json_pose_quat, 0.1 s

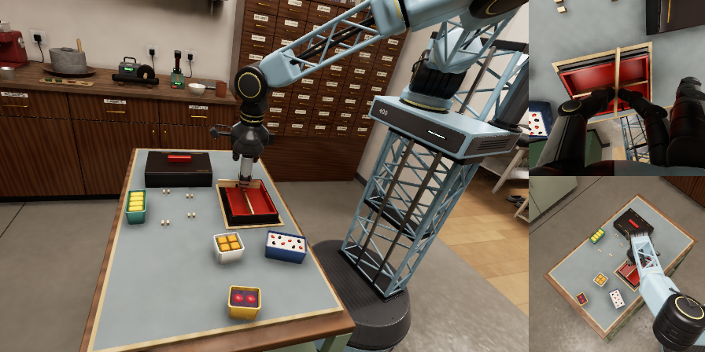R 693 -27 94, -5 -7 -100, -41 -91 8, 1, tips 0 -14 176, 30 111 168, 0 10 178, -30 112 167. Camera 1006 586 497, -46 -74 -49, -88 44 16
{"arm": {"position": [0.693, -0.027, 0.094], "rotation": [0.038, 0.976, -0.213, -0.015], "gripper": 0.001, "thumb": [0.000, -0.014, 0.176], "index": [0.030, 0.111, 0.168], "middle": [0.000, 0.010, 0.178], "ring": [-0.030, 0.112, 0.167]}}

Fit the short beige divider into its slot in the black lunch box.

{"arm": {"position": [0.676, -0.027, 0.093], "rotation": [0.039, 0.989, -0.144, -0.017], "gripper": 0.000, "thumb": [0.000, -0.011, 0.175], "index": [0.030, 0.116, 0.164], "middle": [0.000, 0.005, 0.176], "ring": [-0.030, 0.111, 0.167]}}
